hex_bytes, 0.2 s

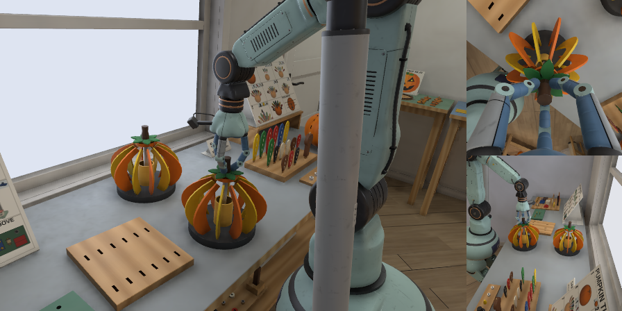R 11 371 785, 0 100 -1, 36 1 93, 18, tips 0 -17 146, 15 9 146, -14 10 146. Base. Camera 564, 3 40 92, 100 -8 0

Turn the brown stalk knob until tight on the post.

8018057F7800801940FA48008327DD7D17E17D483A7DE7CE800800800
